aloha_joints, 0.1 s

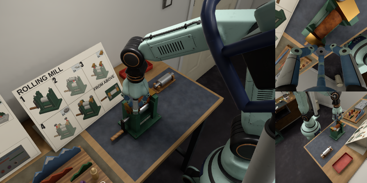R joints -16 -2 112 -3 61 -169, 360 101 185, 0 0 -100, -99 -11 0, 24, tips 0 -20 146, 17 10 146, -17 10 146. Torso joints 241. Base. Camera 47 519 820, 40 -56 -73, -81 -59 0
[-0.278, -0.033, 1.954, -0.047, 1.058, -2.950, 0.17, 0.000, -0.020, 0.146, 0.017, 0.010, 0.146, -0.017, 0.010, 0.146, 0.241, 0.000, 0.000, 0.000]

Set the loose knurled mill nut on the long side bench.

[-0.282, -0.038, 1.949, -0.048, 1.070, -2.945, 0.06, 0.000, -0.007, 0.141, 0.002, 0.000, 0.138, -0.003, 0.001, 0.138, 0.241, 0.000, 0.000, 0.000]
